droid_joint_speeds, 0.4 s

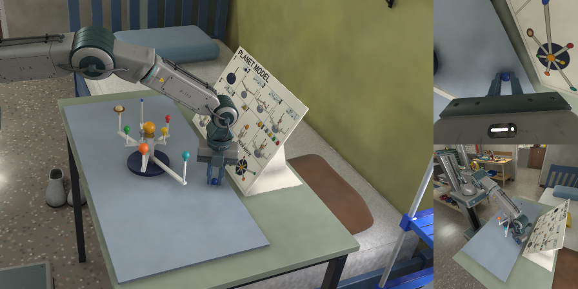R joints 17 73 14 52 -16 57 -75, 729 -136 24, 0 0 -100, 94 -33 0, 19. Torso joints 583. Base. Camera 327 -1138 865, 31 77 -56, 95 -31 9

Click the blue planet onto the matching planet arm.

[0.01, -0.22, 0.02, 0.10, 0.02, 0.12, 0.00, 1.00, 0.000, 0.000, 0.000, 0.000]
